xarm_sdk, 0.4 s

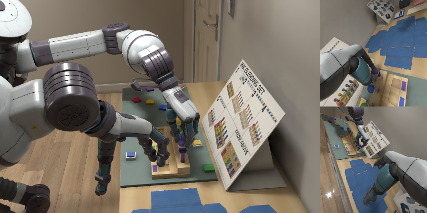R 499 -636 291, 0 0 -100, 87 50 0, 119, tips 21 -14 152, 30 130 154, 6 130 155. L 701 -326 130, 1 -2 -100, -56 83 -2, 9, tips 21 -36 153, 24 -77 155, 9 -55 79. Base. Camera 443 -1235 763, 18 86 -48, 98 -22 -3
right.set_servo_cartesian([499.2, -636.5, 290.8, -179.9, 0.1, 119.9])
right.set_gripper_position(850)
right.move_thumb(21.3, -13.5, 151.9)
right.move_index(29.9, 129.6, 153.6)
right.move_middle(5.8, 130.3, 154.5)
left.set_servo_cartesian([701.1, -325.8, 130.2, -178.6, 0.1, -146.0])
left.set_gripper_position(68)
left.move_thumb(21.1, -36.0, 153.3)
left.move_index(23.8, -76.7, 155.0)
left.move_middle(8.9, -54.9, 79.0)
base.move(0.0, 0.0, 0.0)

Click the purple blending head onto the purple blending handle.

right.set_servo_cartesian([499.0, -636.6, 290.8, -179.9, 0.1, 119.9])
right.move_thumb(21.3, -13.4, 152.0)
right.move_index(30.0, 129.5, 153.6)
left.set_servo_cartesian([701.2, -325.8, 124.2, -178.4, 0.1, -146.0])
left.set_gripper_position(0)
left.move_thumb(22.2, -48.1, 150.5)
left.move_index(25.5, -64.8, 151.6)
left.move_middle(8.9, -54.9, 78.9)
base.move(0.0, 0.1, 0.0)
